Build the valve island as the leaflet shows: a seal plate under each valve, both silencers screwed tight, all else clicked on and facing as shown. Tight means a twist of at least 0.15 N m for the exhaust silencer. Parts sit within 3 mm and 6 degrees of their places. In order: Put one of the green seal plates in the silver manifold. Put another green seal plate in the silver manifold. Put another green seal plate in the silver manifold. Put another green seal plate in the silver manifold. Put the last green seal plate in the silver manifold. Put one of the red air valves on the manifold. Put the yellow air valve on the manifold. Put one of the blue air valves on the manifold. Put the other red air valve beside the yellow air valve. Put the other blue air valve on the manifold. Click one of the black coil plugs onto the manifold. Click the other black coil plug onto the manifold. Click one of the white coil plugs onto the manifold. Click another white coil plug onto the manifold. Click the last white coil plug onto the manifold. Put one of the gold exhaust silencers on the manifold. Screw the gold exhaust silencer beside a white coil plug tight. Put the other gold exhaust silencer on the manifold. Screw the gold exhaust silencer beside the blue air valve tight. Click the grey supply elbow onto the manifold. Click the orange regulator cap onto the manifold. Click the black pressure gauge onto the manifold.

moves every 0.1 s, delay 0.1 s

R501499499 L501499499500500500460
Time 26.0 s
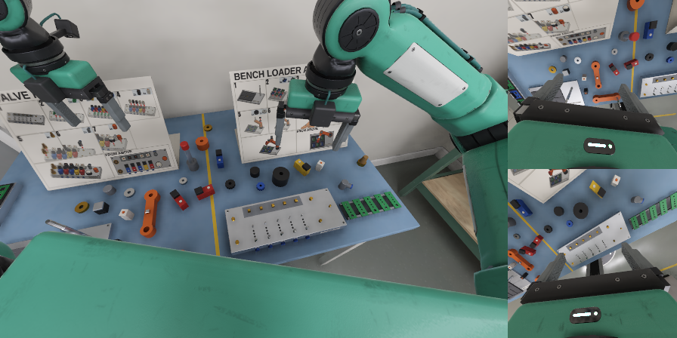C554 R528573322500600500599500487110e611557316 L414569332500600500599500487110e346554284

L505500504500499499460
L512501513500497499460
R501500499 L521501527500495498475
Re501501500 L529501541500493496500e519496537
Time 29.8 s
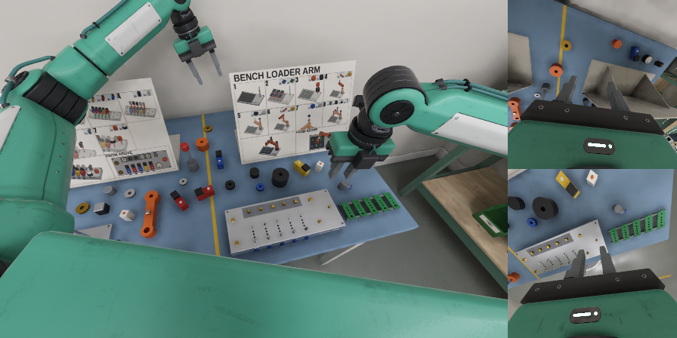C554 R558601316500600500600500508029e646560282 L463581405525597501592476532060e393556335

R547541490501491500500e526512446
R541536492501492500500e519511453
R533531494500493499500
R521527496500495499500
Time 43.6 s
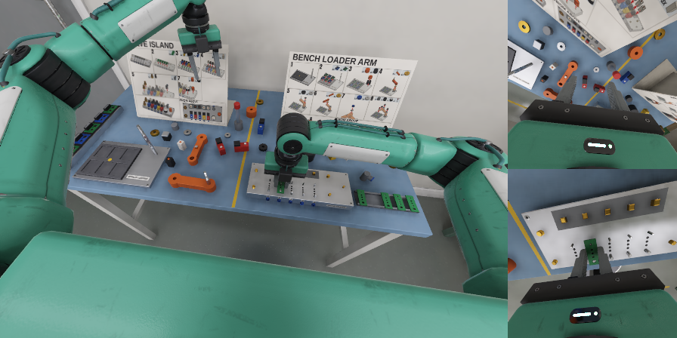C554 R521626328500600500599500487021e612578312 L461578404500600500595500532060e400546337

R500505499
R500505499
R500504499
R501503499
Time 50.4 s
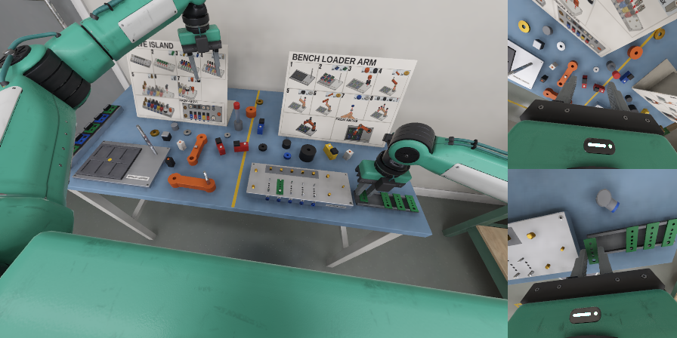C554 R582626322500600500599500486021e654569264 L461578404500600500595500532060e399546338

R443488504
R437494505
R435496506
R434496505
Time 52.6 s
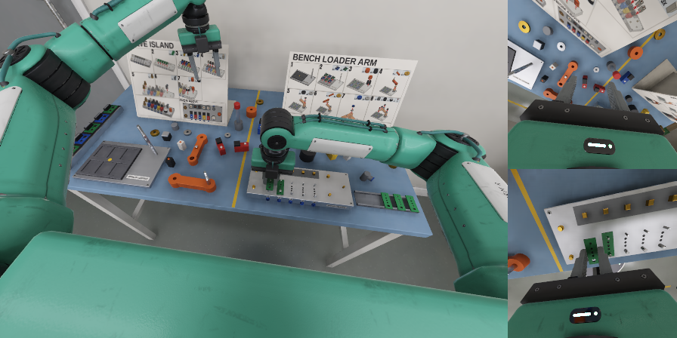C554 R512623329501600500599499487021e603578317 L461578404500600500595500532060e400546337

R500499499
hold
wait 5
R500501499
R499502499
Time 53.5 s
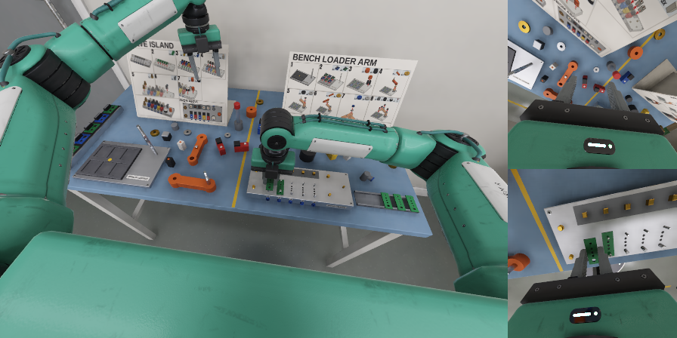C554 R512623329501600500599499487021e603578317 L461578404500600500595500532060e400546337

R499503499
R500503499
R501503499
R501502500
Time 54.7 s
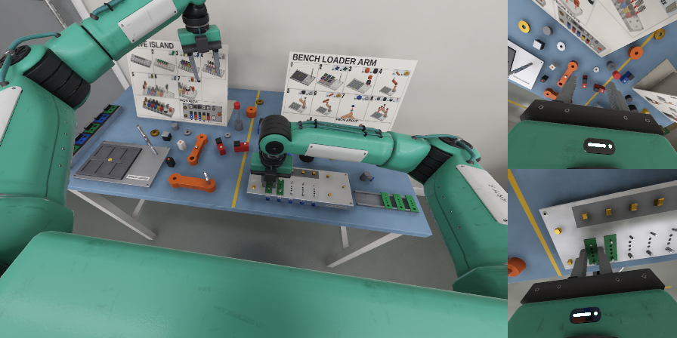C554 R512628329501600500599499487021e603580316 L461578404500600500595500532060e400546337

hold
R500499499
hold
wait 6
R500500499500500500514
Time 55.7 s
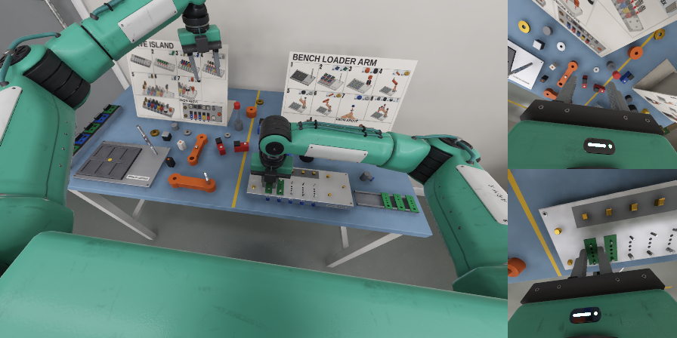C554 R512628329501600500599499487021e603580316 L461578404500600500595500532060e400546337

R501501499500500500506
R501502499
hold
hold
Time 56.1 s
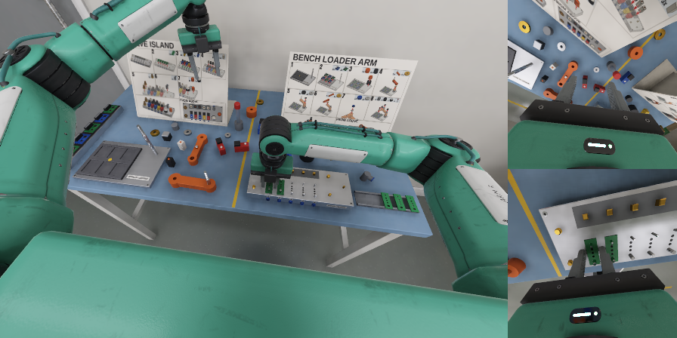C554 R512629329500600500599500487027e603581316 L461578404500600500595500532060e400546337

hold
R502500499500500500500
hold
R501497499
R501488498
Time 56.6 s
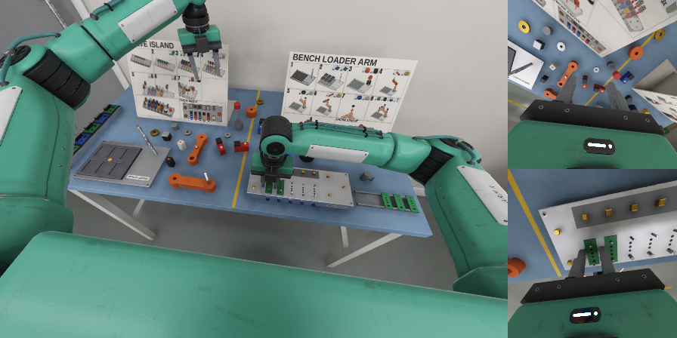C554 R512628329500600500599500486027e603581316 L461578404500600500595500532060e400546337

R503479498500500500505
R511477498
R521480497
R536489495500500500497
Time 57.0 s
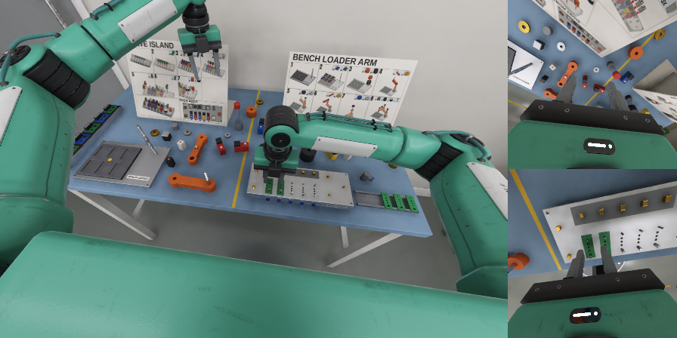C554 R516620329500600500599500487032e607576315 L461578404500600500595500532060e400546337

R549497494
R558501493
R562502492e553494459
R562501493e551491455
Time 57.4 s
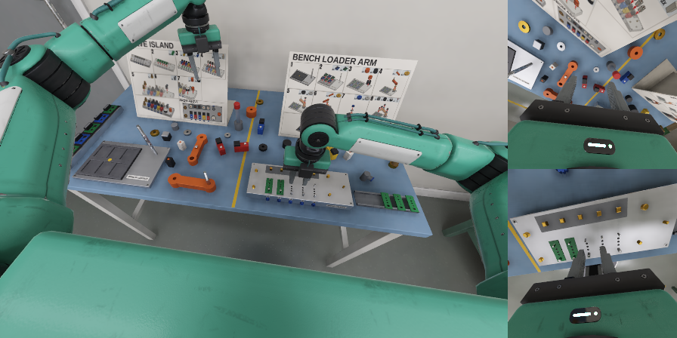C554 R539620326500600500599500487029e628575301 L461578404500600500595500532060e400546337

R563501493
R563501492500499500500
R564501492
R565501491
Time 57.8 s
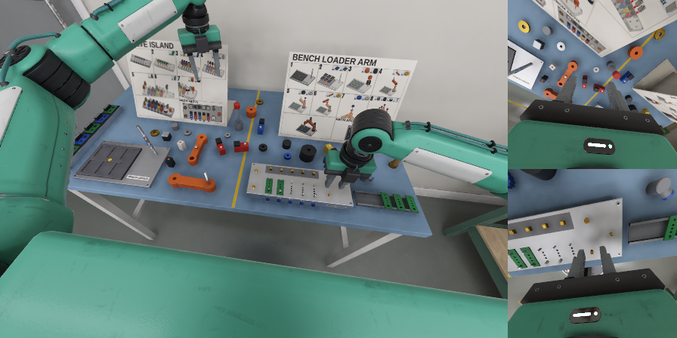C554 R566621324499600500599501487029e647571278 L461578404500600500595500532060e400546337

R564502491
R562501492500500499500
R558500493
R549500493
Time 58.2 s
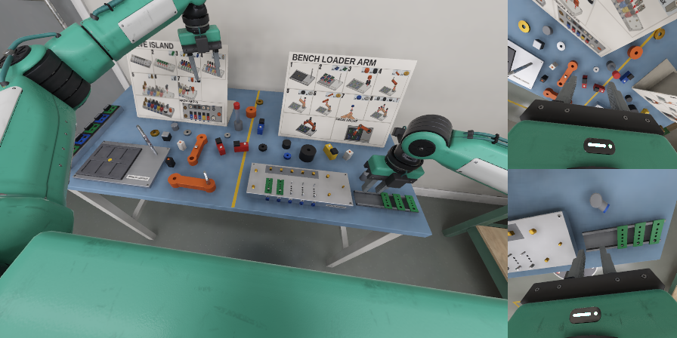C554 R593621321500600500599500488029e658566254 L461578404500600500595500532060e399546338

R538503495
R524510497
R512515498e501497495
R504513499e500498501
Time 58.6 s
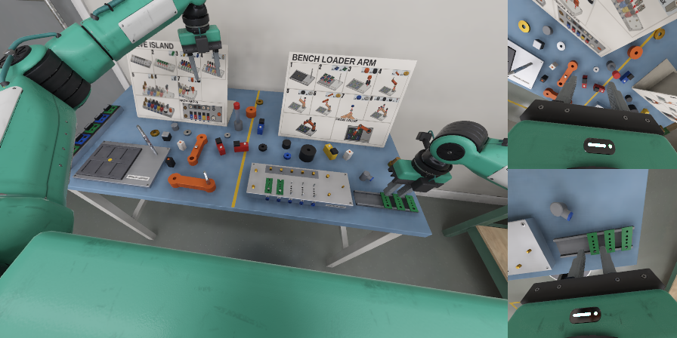C554 R605625319500600500599500488029e660563244 L461578405500600500595500532060e400546338

R500508500e499503503
R499504499
hold
hold
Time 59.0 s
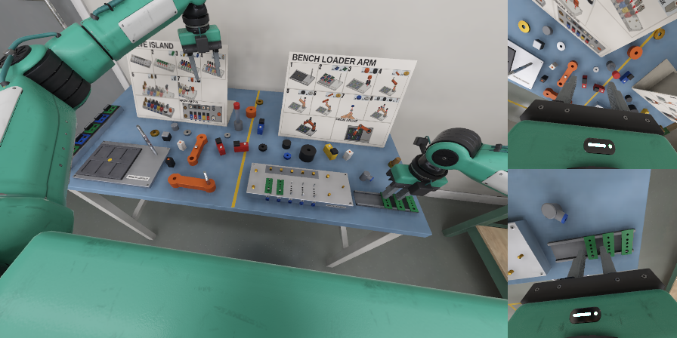C554 R605628319500600500599500487029e660564244 L461578405500600500595500532060e400546338

hold
hold
hold
R497498500
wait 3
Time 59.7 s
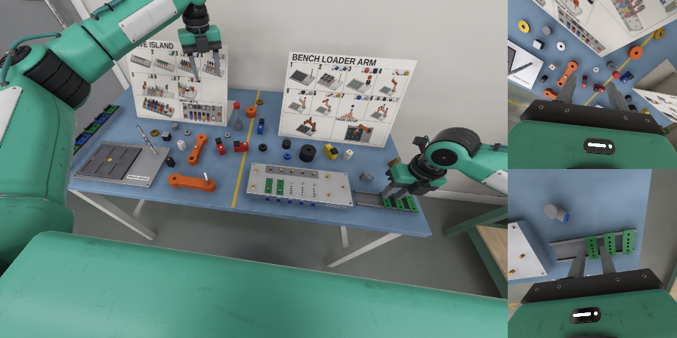C554 R605628319500600500599500488029e660564245 L461578405500600500595500532060e400546338

R499507498
R498514497500501500500
R497514498
R498509499
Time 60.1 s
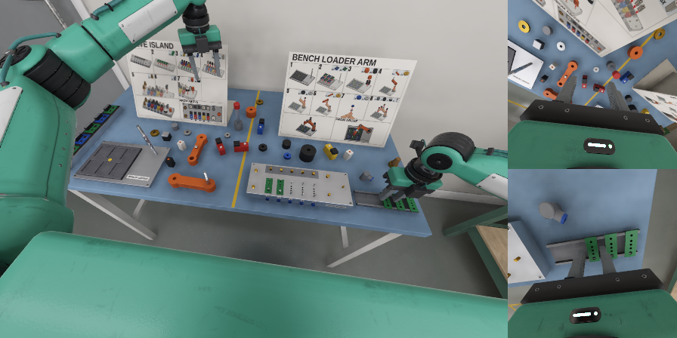C554 R604632319500600500599500487029e660566245 L461578405500600500595500532060e400546338

R499504500
hold
R499499499
R499499499500500500482
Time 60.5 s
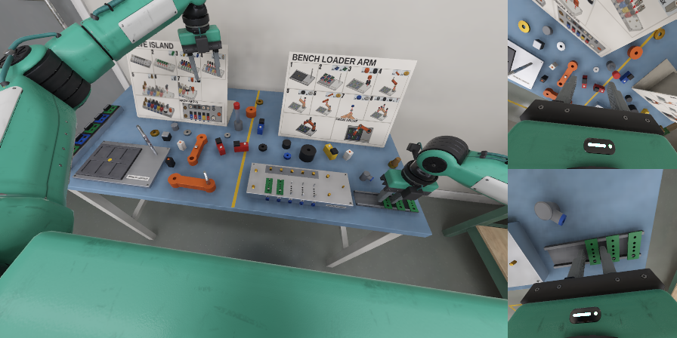C554 R604634319500600500599500487029e660566245 L461578405500600500595500532060e400546338

hold
hold
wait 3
R499488499
R495476499
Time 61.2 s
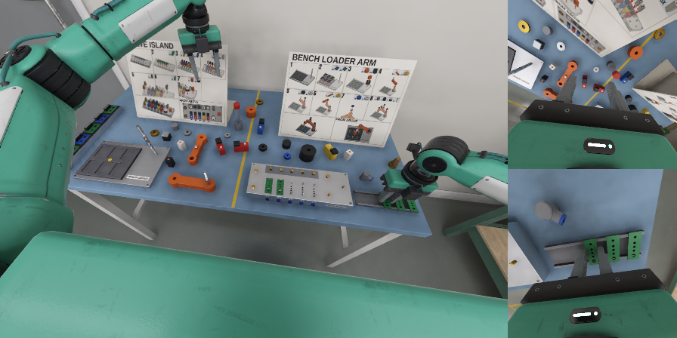C554 R604633319500600500599500487021e660566245 L461578405500600500595500532060e400546338

R482469501
R466470503
R451478505e489504543
R441488506e483507554
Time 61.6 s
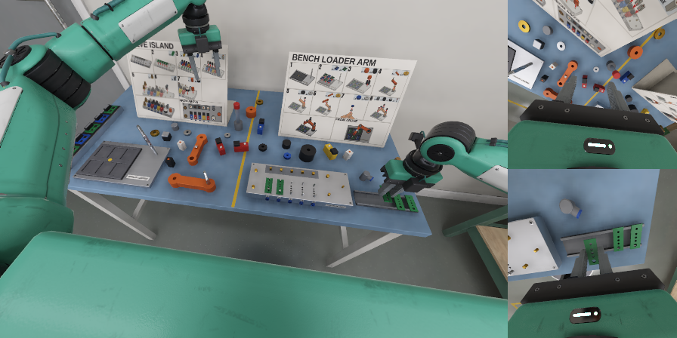C554 R594621320500600500599500487021e657566255 L461578405500600500595500532060e400546338

R436494506500500500500
R434495505
R434496506
R433497507
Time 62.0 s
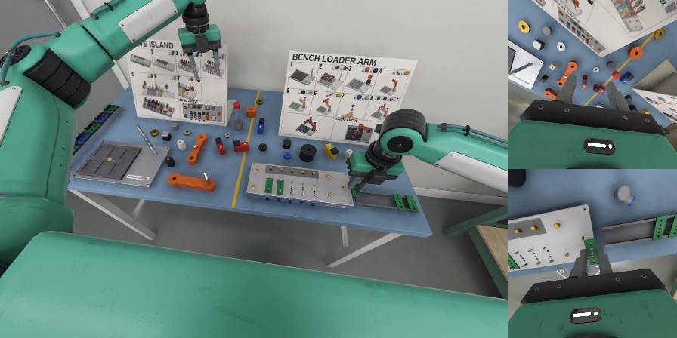C554 R567619323500600500599500486021e646570281 L461578404500600500595500532060e400546337

R433497508e455508558
R436497507
R446498505
R458501503
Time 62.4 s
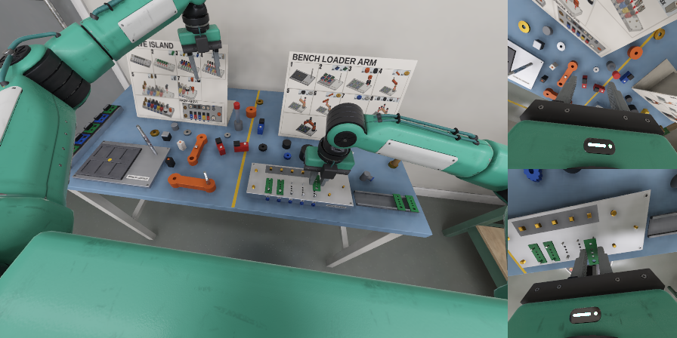C554 R540618326501600500599499487021e626574303 L461578404500600500595500532060e400546337

R474507502
R487513500
R496513499
R499509499
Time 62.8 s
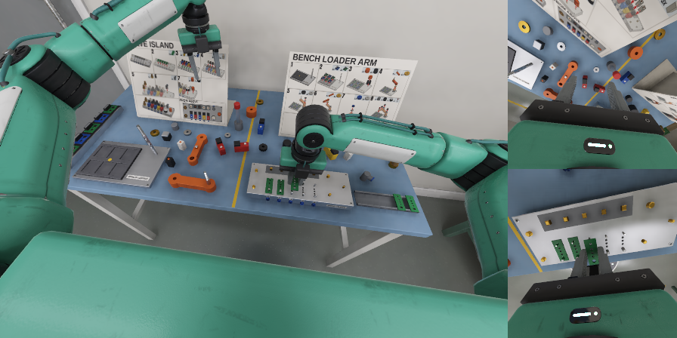C554 R530622327500600500599500486021e620577307 L461578404500600500595500532060e400546337

R500504499
hold
R501500499
hold
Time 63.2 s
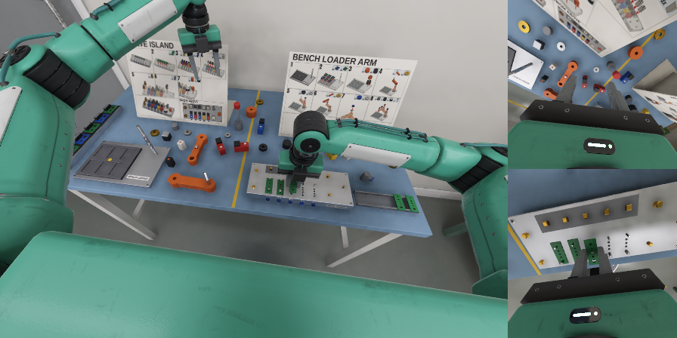C554 R530624327500600500599500486021e620578307 L461578404500600500595500532060e400546337

hold
R500499499
hold
R501499499
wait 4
R500500499
hold
hold
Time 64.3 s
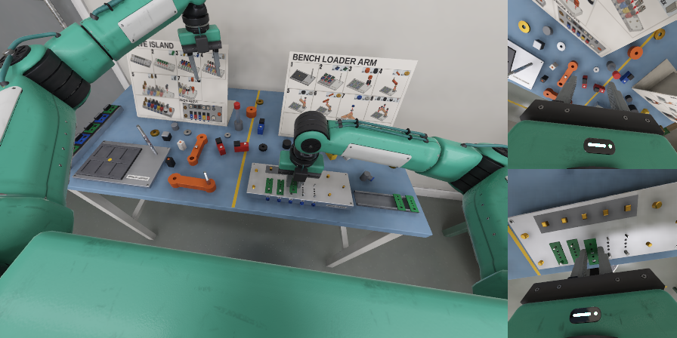C554 R530624327500600500599500487021e620578307 L461578404500600500595500532060e400546337

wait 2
R498500498
R498501497
R499501498
R500501499
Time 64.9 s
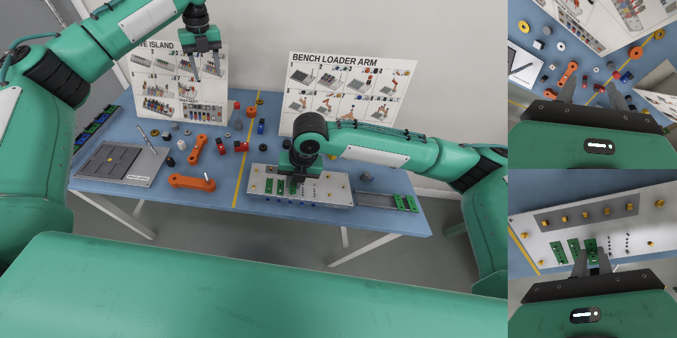C554 R529624327500600500599500487021e620578307 L461578404500600500595500532060e400546337

R500502499
R500503499
R500503499
R500504499
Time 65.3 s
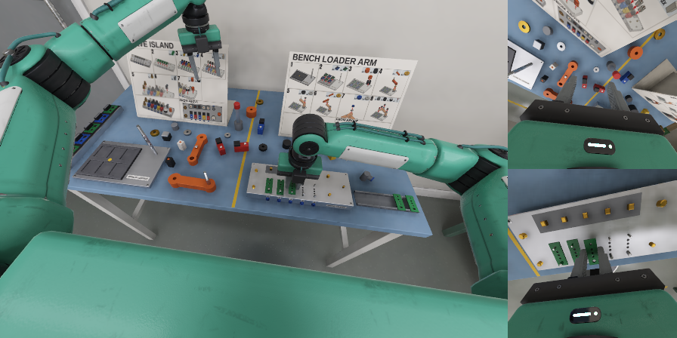C554 R529626327500600500599500487021e620579307 L461578404500600500595500532060e400546337

R500505499
R500505499
R500504499
R500504499
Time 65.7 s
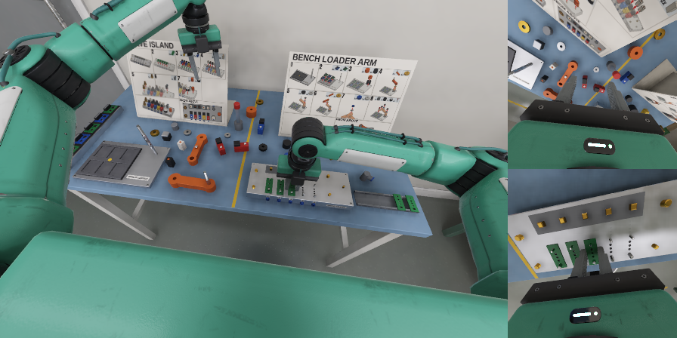C554 R529628327500600500599500486021e619580306 L461578404500600500595500532060e400546337

R500503498
hold
hold
R500499499
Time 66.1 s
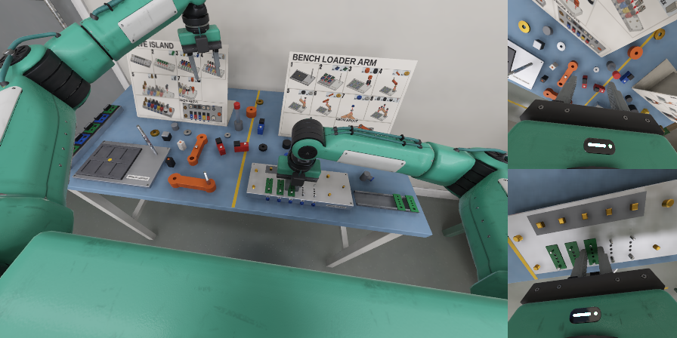C554 R529629327500600500599500486021e620580306 L461578404500600500595500532060e400546337

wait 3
R500500499500500500515
R500501499500500500506
R500502499
R498502499
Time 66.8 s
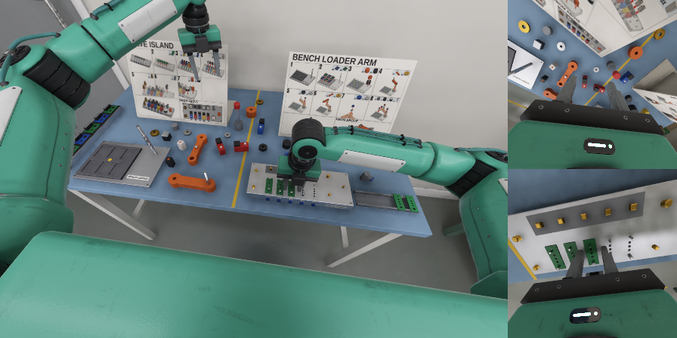C554 R529629327500600500599500487028e619580306 L461578404500600500595500532060e400546337

hold
hold
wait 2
R499497499
R499487498
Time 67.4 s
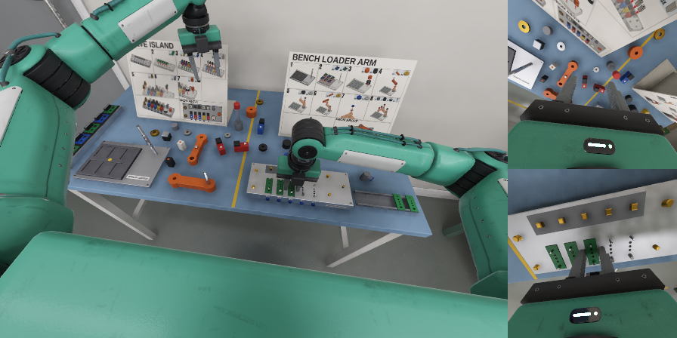C554 R529629327500600500599500486026e619580306 L461578404500600500595500532060e400546337

R503477498500500500505
R512474497
R525479496
R543490494500500500497
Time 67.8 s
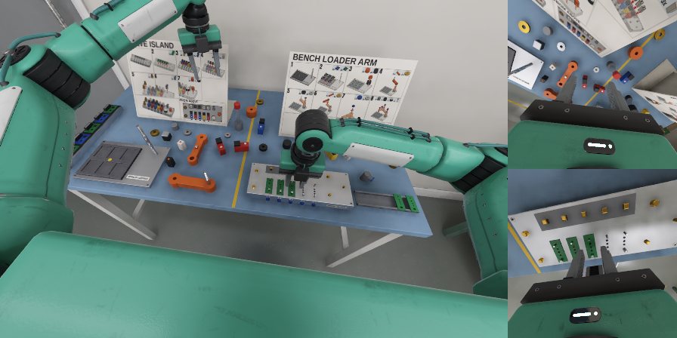C554 R533620326500600500599500487032e624576304 L461578404500600500595500532060e400546337

R556498493
R563502492
R565502492e545489445
R567502492e542485441
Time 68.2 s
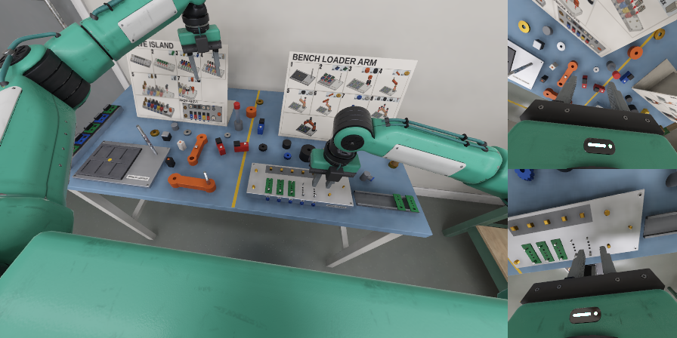C554 R556619323500600500599500487029e644572283 L461578404500600500595500532060e400546337

R566502491
R565503491
R564502491
R565501491
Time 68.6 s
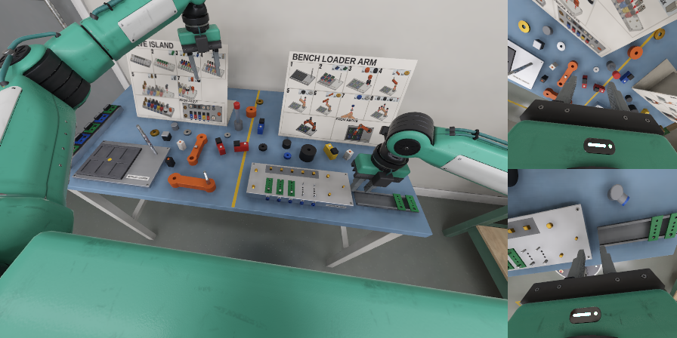C554 R581620321500600500599500487029e655568263 L461578404500600500595500532060e400546337

R561501491
R553501493
R541504496500501499500
R525511498
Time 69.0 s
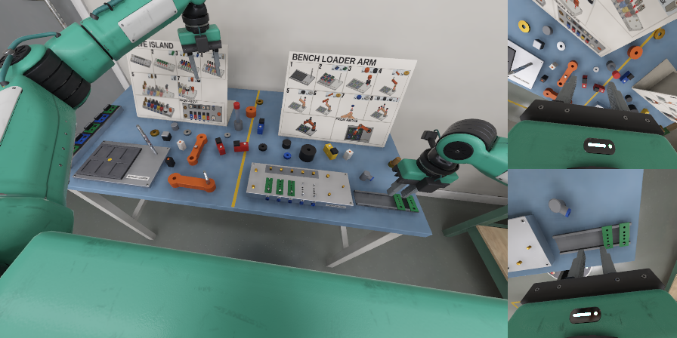C554 R607621318500600500599500487029e661562241 L461578405500600500595500532060e399546338

R511515499
R503513499
R500508499
hold
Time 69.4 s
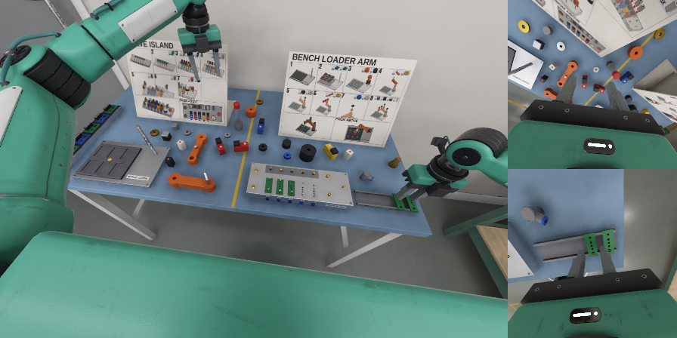C554 R614627317500600499599500486029e661562237 L461578405500600500595500532060e400546338

hold
R499499499
hold
R499499499
hold
R498499499
hold
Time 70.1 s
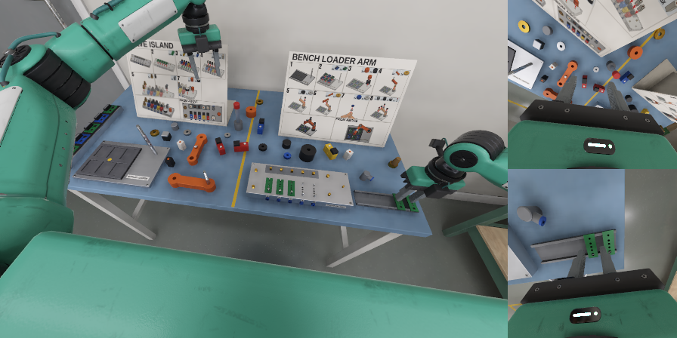C554 R614628317500600500599500486029e661562237 L461578405500600500595500532060e400546338

hold
hold
R499505500
R499512501
R499513501
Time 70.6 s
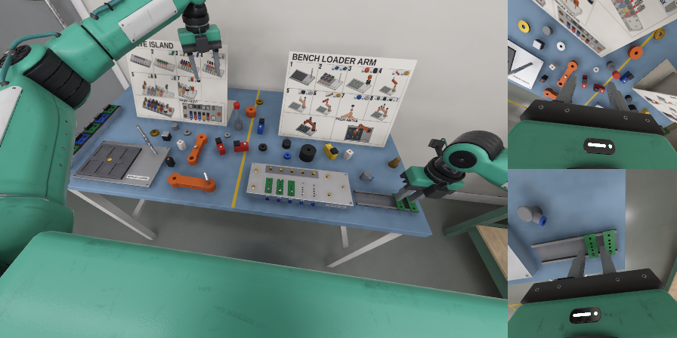C554 R614629317500600500599500486029e661563238 L461578405500600500595500532060e400546338

R499509500
R499504499
hold
hold
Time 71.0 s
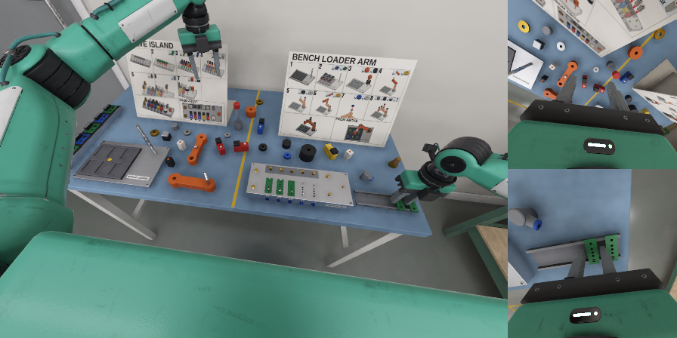C554 R614633318500600500599500486029e661564238 L461578405500600500595500532060e400546338

R500499499500500500482
hold
R499499499
hold
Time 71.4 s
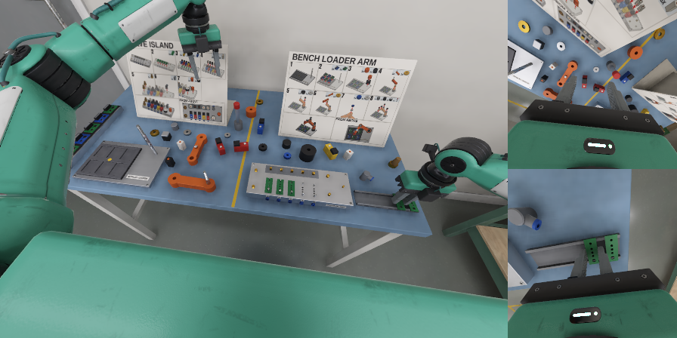C554 R614633317500600500599500486021e661564238 L461578405500600500595500532060e400546338

hold
hold
R498487499
R495475500
R483469502e500493511
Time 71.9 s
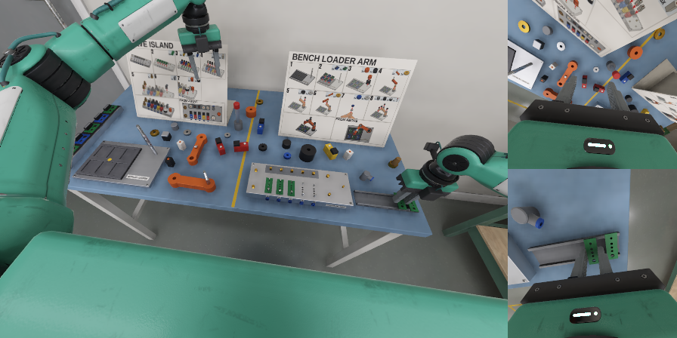C554 R613630317500600500599500486021e661564238 L461578405500600500595500532060e399546338

R468470503e497498524
R452477505
R439487506
R434494507
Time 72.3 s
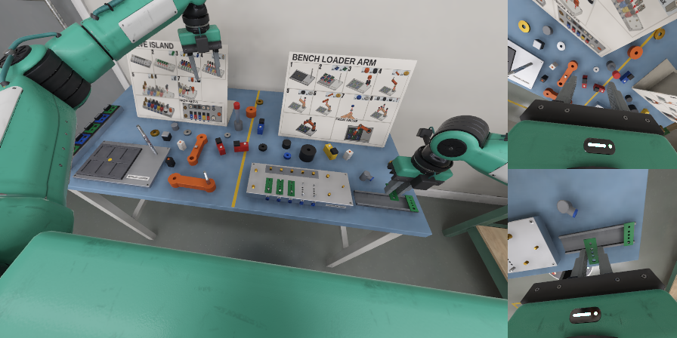C554 R594619320501600500599499486021e658565253 L461578405500600500595500532060e400546338

R432497507
R432498506e473512562
R433498506e467510562
R434497506e462510560
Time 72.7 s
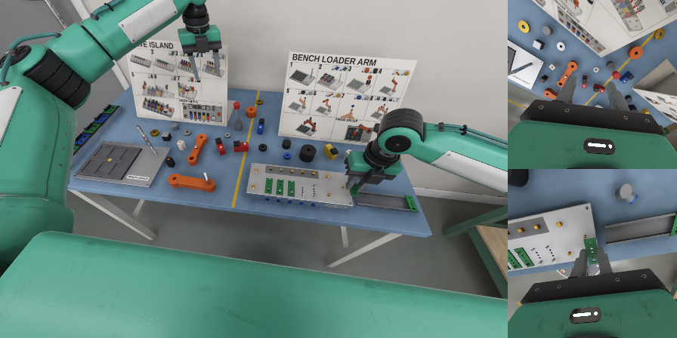C554 R566618323501600500599499486021e647570279 L461578404500600500595500532060e400546337

R436497506
R445497505
R456499503
R472506502
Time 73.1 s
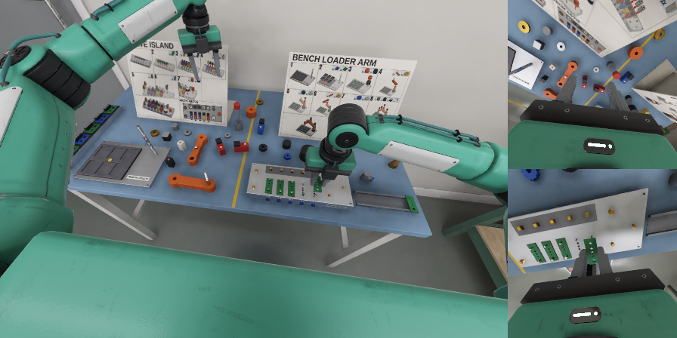C554 R543618325501600500599499486021e631574299 L461579404500600500595500532060e400546337

R485513501
R494514500
R498510500
hold
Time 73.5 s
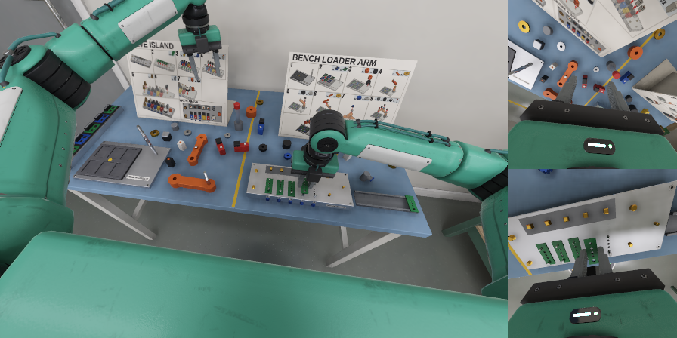C554 R538623326500600500599500486021e627577301 L461579404500600500595500532060e400546337

hold
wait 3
R501500499
hold
hold
